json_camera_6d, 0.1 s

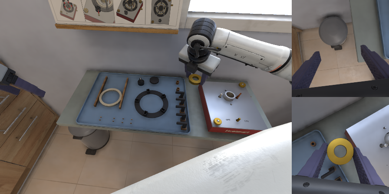R 222 -84 577, 29 32 90, 73 54 -42, 60. L -447 -18 489, 3 35 94, 99 8 -6, 93. Base. Head -20 52. Camera 518, 0 -62 -79
{"right": {"position": [0.222, -0.084, 0.577], "rotation": [0.624, -0.778, 0.073, 0.725, 0.543, -0.424], "gripper": 0.060}, "left": {"position": [-0.447, -0.018, 0.489], "rotation": [0.096, -0.935, 0.341, 0.995, 0.080, -0.062], "gripper": 0.093}, "base": [0.000, 0.000, 0.000], "head": [-0.350, 0.906]}

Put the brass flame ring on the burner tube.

{"right": {"position": [0.245, -0.079, 0.568], "rotation": [0.715, -0.700, 0.011, 0.616, 0.621, -0.485], "gripper": 0.054}, "left": {"position": [-0.447, -0.018, 0.489], "rotation": [0.096, -0.935, 0.341, 0.995, 0.080, -0.062], "gripper": 0.093}, "base": [0.000, 0.000, 0.000], "head": [-0.349, 0.904]}
